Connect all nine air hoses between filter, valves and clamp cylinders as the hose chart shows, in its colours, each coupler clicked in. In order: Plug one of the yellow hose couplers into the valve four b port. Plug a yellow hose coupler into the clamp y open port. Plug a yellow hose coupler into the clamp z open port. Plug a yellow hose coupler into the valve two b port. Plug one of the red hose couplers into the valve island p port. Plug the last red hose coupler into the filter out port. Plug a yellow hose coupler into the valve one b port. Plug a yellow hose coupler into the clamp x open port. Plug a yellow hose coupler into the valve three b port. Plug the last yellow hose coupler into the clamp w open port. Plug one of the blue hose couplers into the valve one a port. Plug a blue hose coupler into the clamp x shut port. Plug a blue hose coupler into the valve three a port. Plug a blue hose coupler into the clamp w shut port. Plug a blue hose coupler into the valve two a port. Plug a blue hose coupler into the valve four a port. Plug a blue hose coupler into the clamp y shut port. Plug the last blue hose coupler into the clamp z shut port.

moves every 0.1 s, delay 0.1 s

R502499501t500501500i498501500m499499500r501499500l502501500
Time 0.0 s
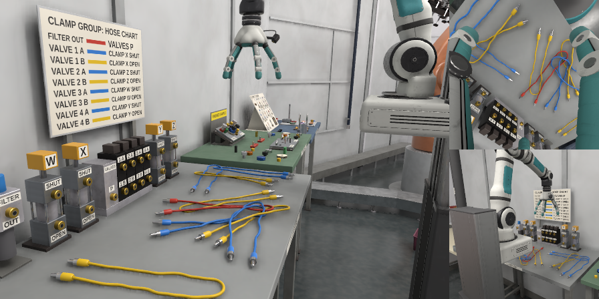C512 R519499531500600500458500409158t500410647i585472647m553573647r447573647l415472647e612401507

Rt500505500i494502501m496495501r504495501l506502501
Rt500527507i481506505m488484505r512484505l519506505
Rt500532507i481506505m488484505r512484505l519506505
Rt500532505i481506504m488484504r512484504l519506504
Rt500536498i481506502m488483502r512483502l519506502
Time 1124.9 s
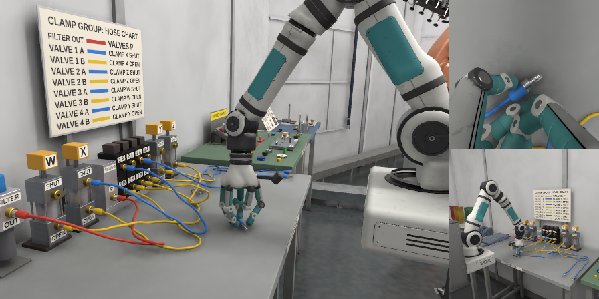C512 R509593458499598482403495477023t500473647i480506593m510513647r491513647l512503624e566450443

hold
R503500501
R504500501
R504500501
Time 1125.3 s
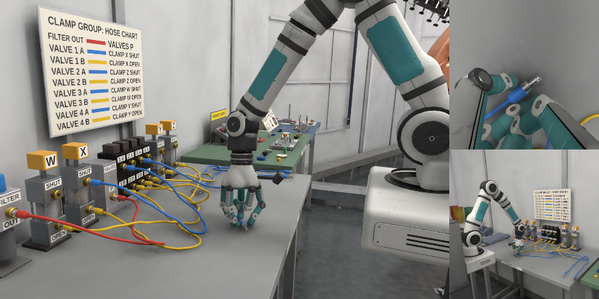C512 R509593458499598482403495477023t500473647i480506593m510513647r491513647l512503624e566450443

R504500501
hold
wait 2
Rt500509499
hold
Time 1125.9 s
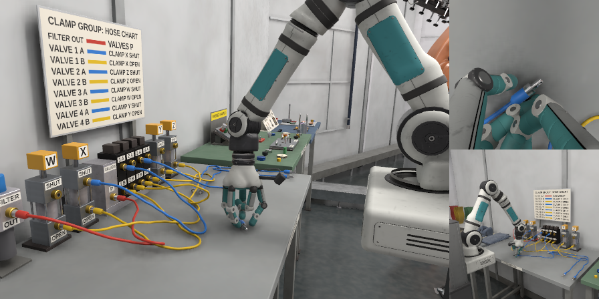C512 R510593459499598482403495477023t500473647i480506593m510513647r491513647l512503624e566450443

hold
Rt500502500
hold
hold
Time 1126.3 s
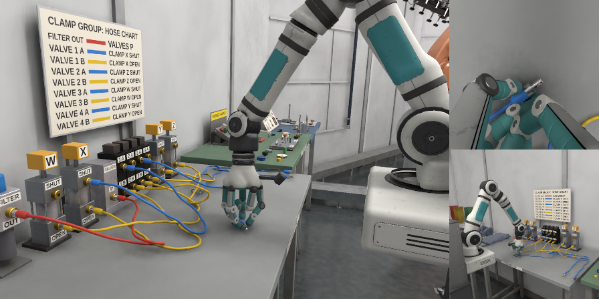C512 R510593459499598482403495477018t500482646i480506593m510513647r491513647l512503624e566450443

hold
Rt500502499
hold
Rt500502499
Rt500501499
hold
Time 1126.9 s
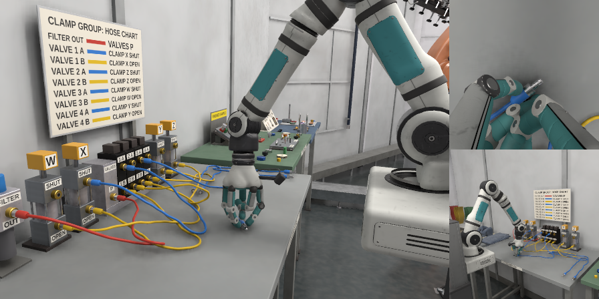C512 R510593459499598482403495477016t500483646i480506593m510513647r491513647l512503624e566450443

hold
hold
Rt500504500m498496500r502497500
hold
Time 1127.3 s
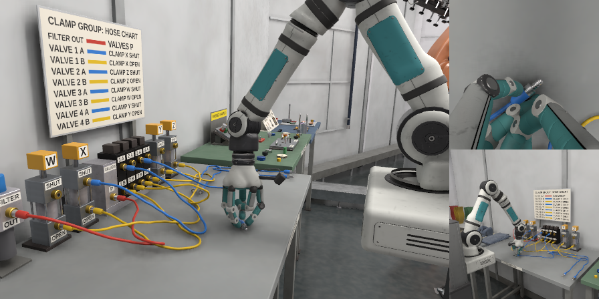C512 R510593459499598482403495477015t500484645i480506593m509513647r491513647l512503624e566450443

Rt500505500m498497500r502496500
Rt500509496m498497499r503494498
Rt500512492m497496498r504492497
Rt500510493m496494497r505490495
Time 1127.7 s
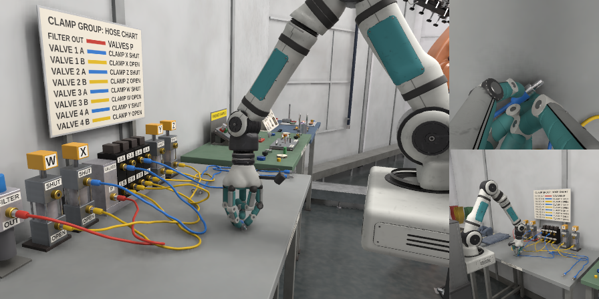C512 R510593459499598482403495477012t500488645i480506593m508512648r492513649l512503624e566450443

Rt500505496m495492496r506488493
Rt500502497m495490495r506487492
Rt500499498m494489494r505486492
hold
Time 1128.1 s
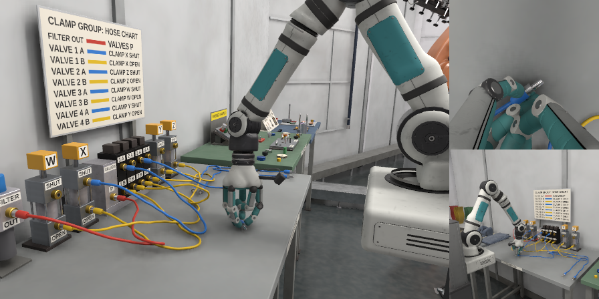C512 R510593459499598482403495477009t500484645i480506593m507508647r492509647l512503624e566450443

hold
hold
hold
R501498501
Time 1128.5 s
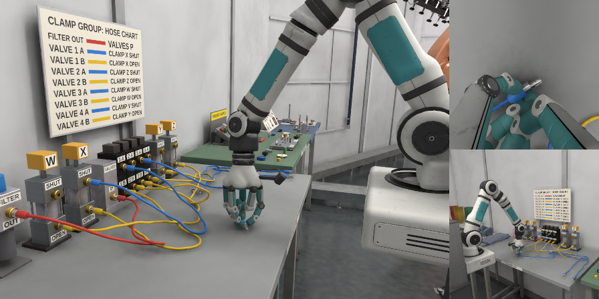C512 R510593459499598482403495477008t500481645i480506593m506506645r492506646l512503624e566450443

R501497501
R501496500
R501495500t500517491m502504501r502508502
R501495500t500521489r503512502
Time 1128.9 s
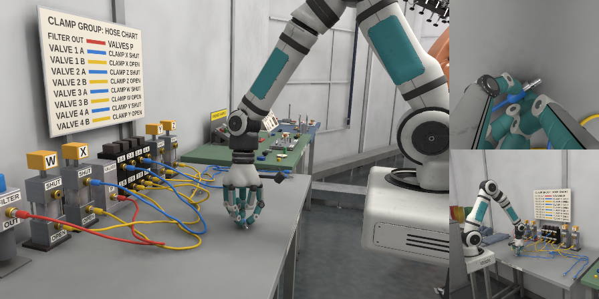C512 R510592459499598482403495477008t500483645i480506593m506507646r492507646l512503624e567449442

R501495500t500524486m502504501r504513502
R501495500t500514490r502505500
R502495500t500499499r499496499
R502496501t500493503m499499499r498492498
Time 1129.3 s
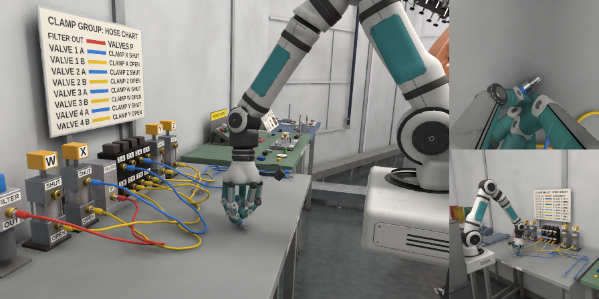C512 R510590458499598482403495477005t500500636i480507593m508511647r495518648l512505623e568449442

R501496501t500493505m499499500
Rt500495504r500496499
Rt500497503r500498500
Rt500498502
Rt500498502
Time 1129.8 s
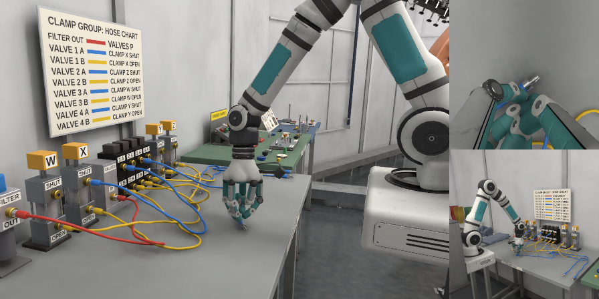C512 R510589459499598482403495477006t500492642i480506593m508510647r492511647l512504624e569448442

Rt500490502m503505500r497504500
Rt500488502
hold
Rt500495501
Rt500498501
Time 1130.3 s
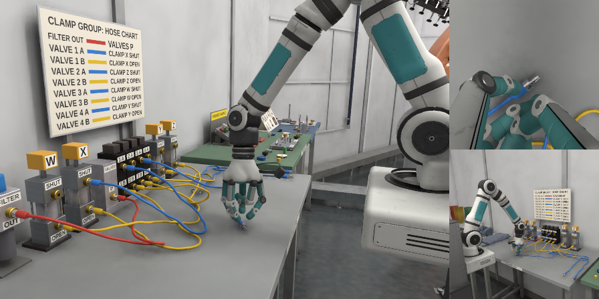C512 R510589459499598482403495477022t500478645i480506593m511515647r489515647l512504624e569448442

Rt500498501
hold
Rt500498501
Rt500498501
Rt500498502
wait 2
R500501500501499500500t500500499
R499503499502499500500t500500499
R499504499502499500500
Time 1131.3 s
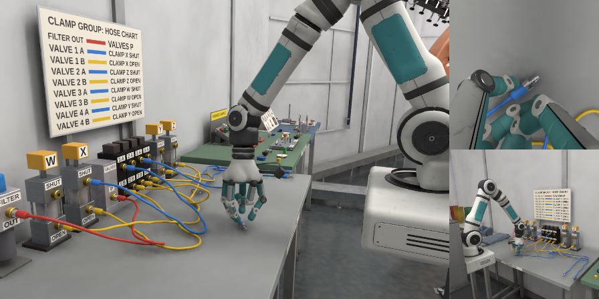C512 R510589459499599483403495476024t500476646i480506593m511515647r489515647l512504624e568449441

R499505499502498500500
R499504499
R500503499501500500500
R501503500
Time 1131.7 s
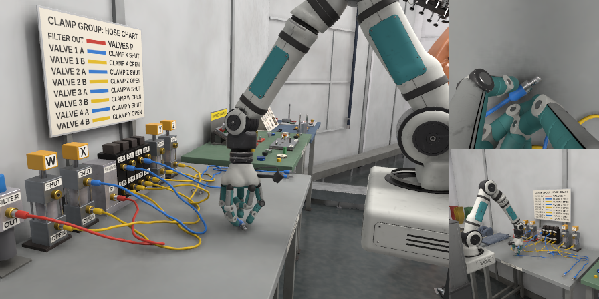C512 R509592458500599485404496474024t500476646i480506593m511515647r489515647l512504624e566450441

R502502500
hold
hold
hold
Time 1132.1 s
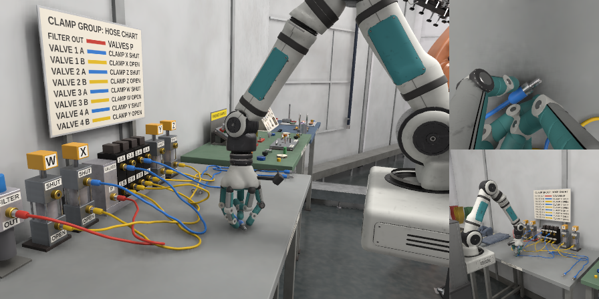C512 R509593458500599486403496474022t500477647i480506593m510514647r490514647l512504624e566450441

Rt500501501m499499500r501499500
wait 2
Rt500501501m499498500r501499500
Rt500501501r501499500
Rt500501501r501499500
Rt500501501m499499500r501498500
Rt500501501m499499500
Rt500501501m499499500
Rt500501501m499499500r501499500
Rt500504499m499499500r501499500
R501500501t500506498m499499500r501499500
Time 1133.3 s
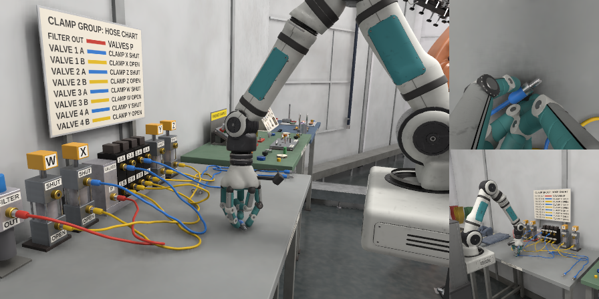C512 R509593458500599486403496474017t500479649i480506593m508512647r492511647l512504624e566450441

Rt500506498m499498500r501499500
Rt500506498r501499500
R501500500t500506498
Rr500498500
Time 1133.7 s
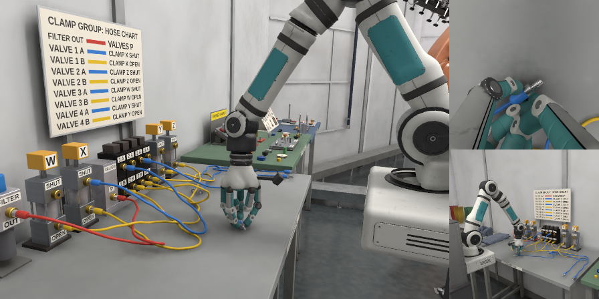C512 R509593458500599486403496474013t500484648i480506593m508511648r492512648l512504624e566450442

R501501500t500506498
Rm500498500r499497500
R501502500m501497500
Rt500506498r499498500
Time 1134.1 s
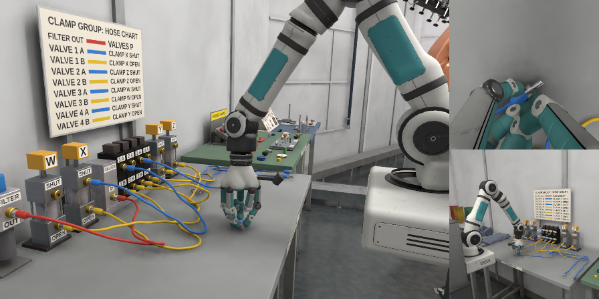C512 R509593458500599486403496474012t500486648i480506593m508512649r492512649l512504624e566450442

hold
hold
R501500500
R501498500
R501496500t500504498
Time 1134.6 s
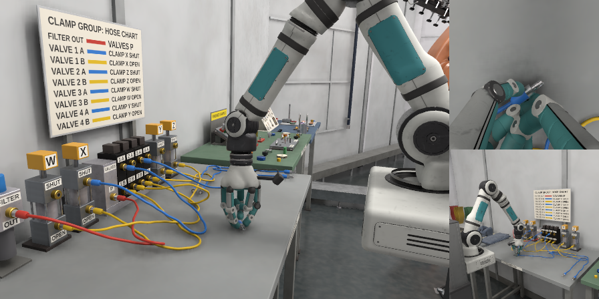C512 R509593458500599486403496474013t500487648i480506593m508512649r492513649l512504624e566450442

R501494500t500505498
R501492500m500497499
R501492501m499497499
R502494501
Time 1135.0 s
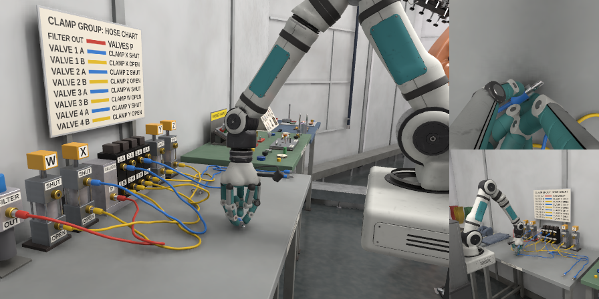C512 R509590458500599486403496474013t500487649i480506593m508512649r492513649l512504624e567449441

R502495500
hold
R501498500
hold
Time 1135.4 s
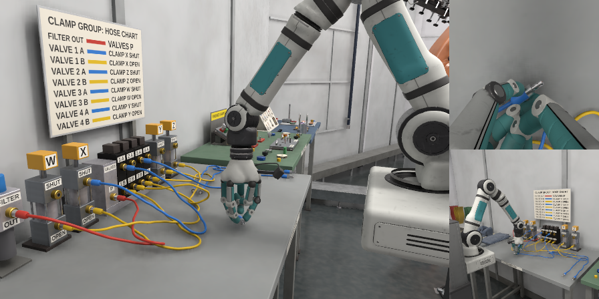C512 R509589458500599486403496474013t500487649i480506593m508513649r492513649l512504624e569448440

hold
R501496500
R500493498499500500500
R499488496498500499500
R499484494497501499500
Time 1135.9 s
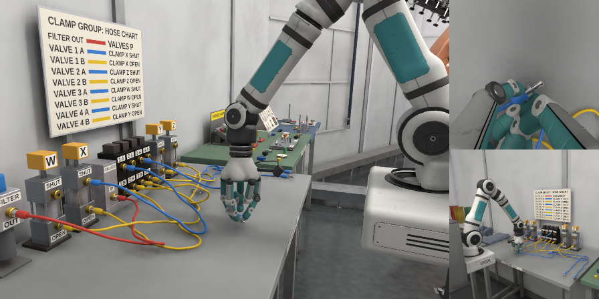C512 R509586457501599484403496474013t500487649i480506593m508513649r492513649l512504624e570448439

R498482493497501500500
R498482493497501500500
R498483491497501499500
R498485489497501499500
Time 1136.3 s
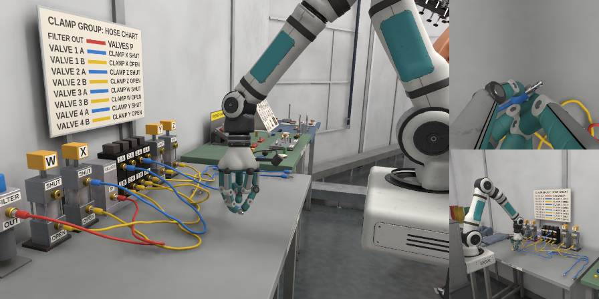C512 R507578453501598480403496476013t500487649i480506593m508513649r492513649l512504624e574446437

R498486487497501500500
R498486486497502500500
R498486486497502500500
R497486486497501499500
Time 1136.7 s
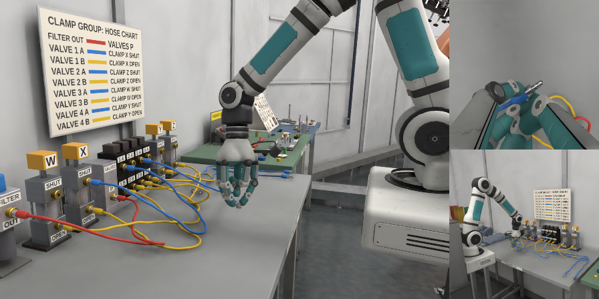C512 R506573447501597476402495479013t500487649i480506593m508513649r492513649l512504624e577444435

R497486487497501499500
R497486487497502500500
R497487485497503500500
R497489484498503500500
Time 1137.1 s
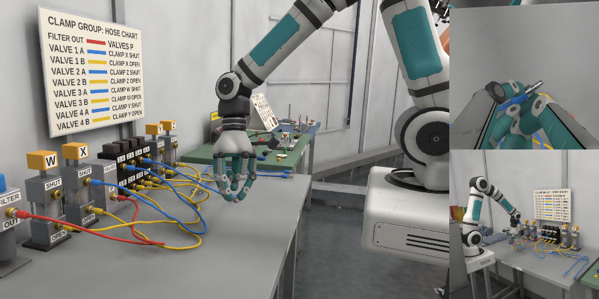C512 R504567440501596472402496482013t500487649i480506593m508513649r492513649l512504624e579443433

R496490484499503500500
R495491484499504500500
R494491484499504500500
R494491484499504500500
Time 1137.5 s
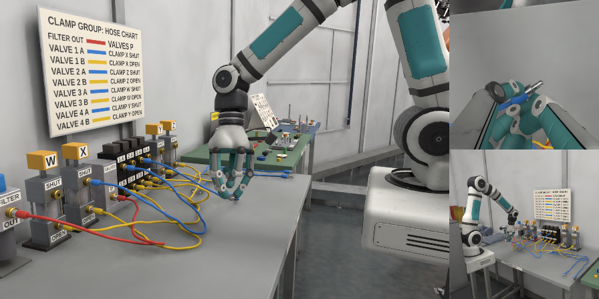C512 R501563433500596471401496488013t500487649i480506593m508513649r492513649l512504624e581443430

R495491485499504500500
R495491485499504500500
R495491485499504501500
R495492485499504501500
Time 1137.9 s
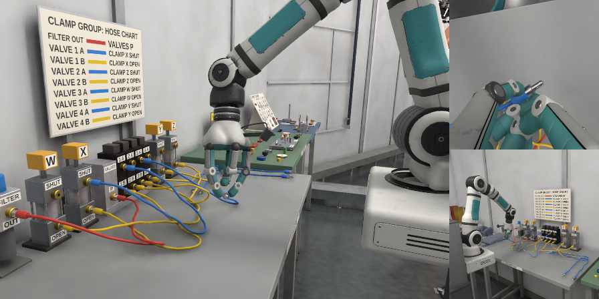C512 R498560427498595470400496493013t500487649i480506593m508513649r492513649l512504624e582442429

R497494489499503500500
R499496494
R500498498500501500500
hold
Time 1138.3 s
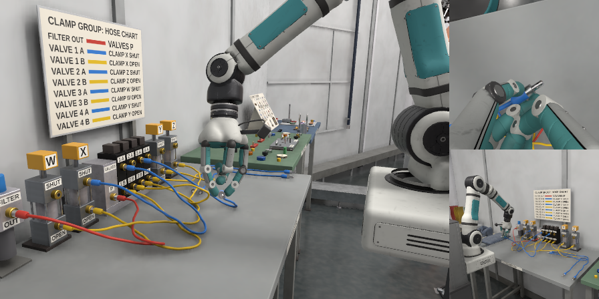C512 R496558422497595470400496497013t500487649i480506593m508513649r492513649l512504624e582442428

hold
R501496498
R500493496499500500500
R499489493498500500500
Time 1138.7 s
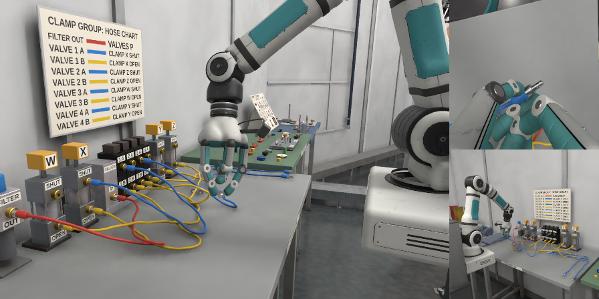C512 R496557421497595470400496497013t500487649i480506593m508513649r491513649l512504624e583442427

R498486490497500500500
R497484489497500500500
R496483488497500500500
R497482488496500500500
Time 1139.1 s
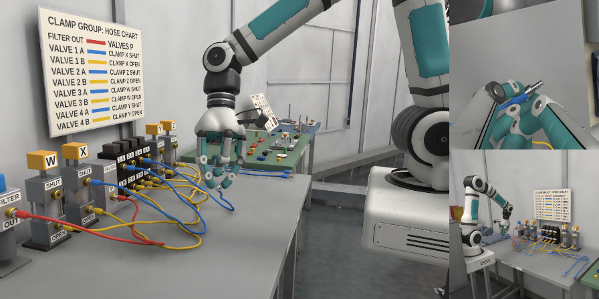C512 R494550416497594466400496497013t500487649i480506593m508513649r491513649l512504624e584441427

R496482488496500500500
R496483487497500500500
R495485486497501500500
R492488486498503500500
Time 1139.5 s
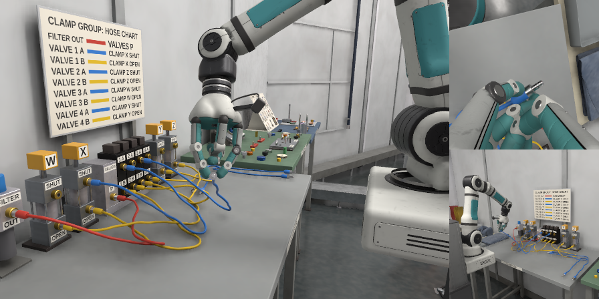C512 R492543410497592461400496498013t500487649i480506593m508513649r491513649l512504624e585441426

R490492486499504500500
R488494485499505501500
R487495484499506501500
R487495484500507500500
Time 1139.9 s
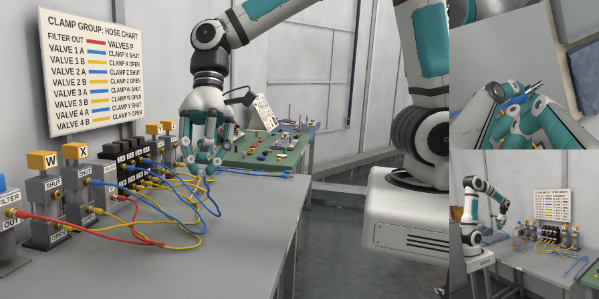C512 R486541403494592461400495506013t500487649i480506593m508513649r491513649l512504624e583442425

R487496485500507500500
R487497487500507500500
R487498490500508500500
R488499494500508501500
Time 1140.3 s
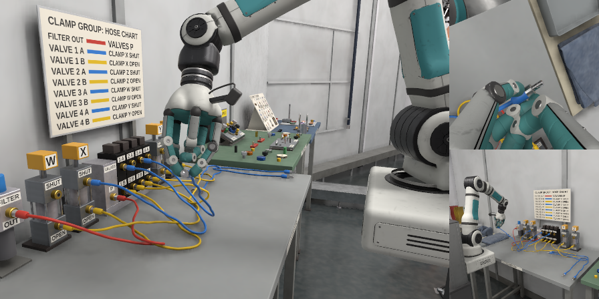C512 R479540397490592462402496517013t500487649i480506593m508512649r491513649l512504624e580443424

R489500498500509501500
R490501501500510500500
R489501502501510500500
R489501502501509500500
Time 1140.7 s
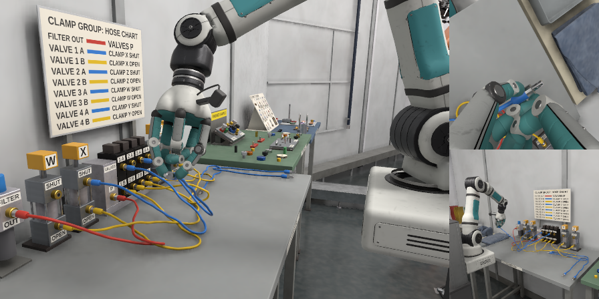C512 R474541397484592465405496531013t500487649i480506593m508512649r491513649l512504624e578443423

R489502501500509500500
R490502501500510500500
R490501502501510500500
R490501502501510500500
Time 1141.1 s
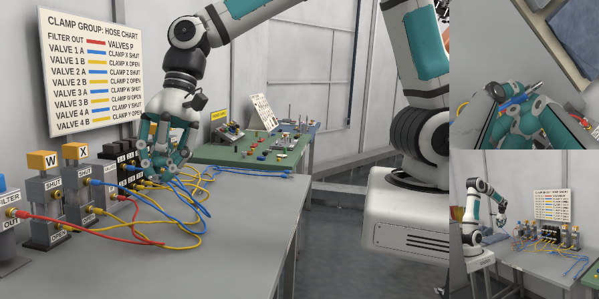C512 R468542398480593468411496545013t500487648i480506593m508512649r491513649l512504624e575444423

R489502502501510500500
R489502501501510500500
R489501501501510500500
R489501501501510500500
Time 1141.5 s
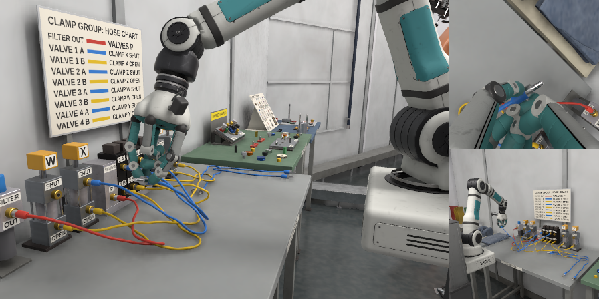C512 R462543398476593473419496558013t500487648i480506593m508512649r491513649l512504624e572445422

R490502502501510500500
R490502504501510500500
R491502505500510499500
R492504506500510499500
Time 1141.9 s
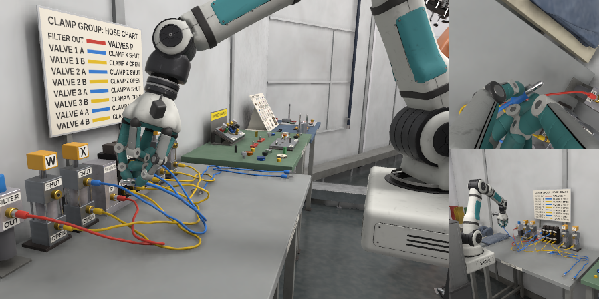C512 R457545400473594478428496570013t500487648i480506593m508512649r491513649l512504624e568447421

R491504507501510499500
R492504507501510499500
R493504507501509499500
R492504507501509499500
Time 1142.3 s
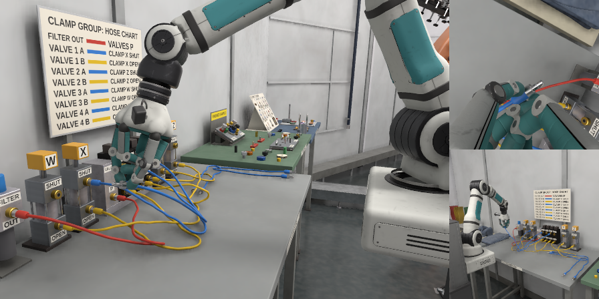C512 R453547403472595483439497579013t500487648i480506593m508512649r491513649l512504624e565448421

R492504507501510499500
R492505507501510499500
R492504507501510499500
R492504507500510499500
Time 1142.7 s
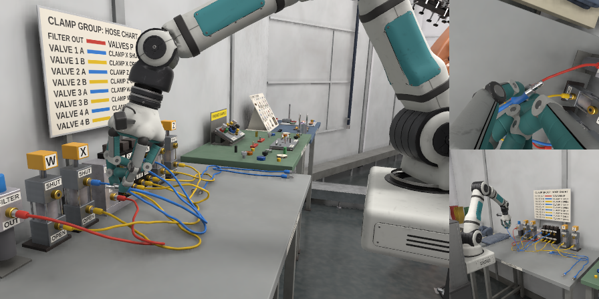C512 R449549405472595488450497587013t500487648i480506593m508512649r491513649l512504624e562450421

R491504508500510499500
R491504508501510499500
R492504507501510499500
R492504506501509499500
